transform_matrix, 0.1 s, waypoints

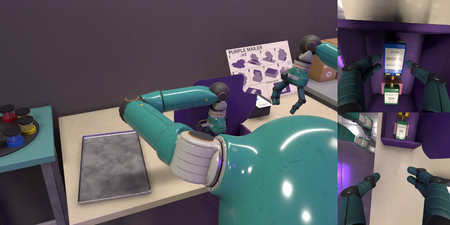R 460 -223 194, -4 25 -97, 94 34 5, 60, tips 0 -39 145, 12 37 146, -12 38 147. L 429 60 55, 0 0 -100, 99 17 0, 54, tips 0 36 146, 12 -35 147, -12 -35 147. Base. Camera -439 398 713, 86 -16 -48, -19 -98 -1
right matrix: -0.343 0.938 -0.043 0.460 0.906 0.342 0.249 -0.223 0.248 0.047 -0.968 0.194; gripper: 0.060; thumb: 0.000 -0.039 0.145; index: 0.012 0.037 0.146; middle: -0.012 0.038 0.147
left matrix: -0.172 0.985 0.004 0.429 0.985 0.172 0.004 0.060 0.004 0.005 -1.000 0.055; gripper: 0.054; thumb: 0.000 0.036 0.146; index: 0.012 -0.035 0.147; middle: -0.012 -0.035 0.147
base: 0.000 0.000 0.000

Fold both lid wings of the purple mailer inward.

right matrix: -0.334 0.942 -0.042 0.459 0.908 0.333 0.256 -0.223 0.255 0.047 -0.966 0.194; index: 0.012 0.037 0.147
left matrix: -0.164 0.987 0.007 0.422 0.987 0.163 0.007 0.071 0.006 0.008 -1.000 0.132; gripper: 0.055; thumb: 0.000 0.037 0.146; middle: -0.012 -0.036 0.147
